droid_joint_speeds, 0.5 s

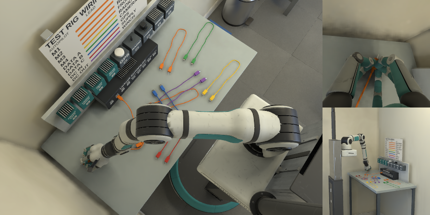R joints -37 77 88 -23 -35 115, 563 455 879, 44 61 -66, 66 -72 -23, 8, tips 0 -12 139, 6 -3 136, 7 8 139, -3 14 141, -12 -11 141. Torso joints 918. Base. Camera 239 341 2126, 16 -24 -96, -79 -61 2

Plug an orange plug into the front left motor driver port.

[-0.04, -0.25, 0.26, 0.36, -0.01, -0.11, 1.00, 0.000, 0.000, 0.000, 0.000, 0.000, 0.000, 0.000, 0.000, 0.000, 0.000, 0.000, 0.000, 0.000, 0.000, 0.000, 0.000, 0.000, 0.000, 0.000]
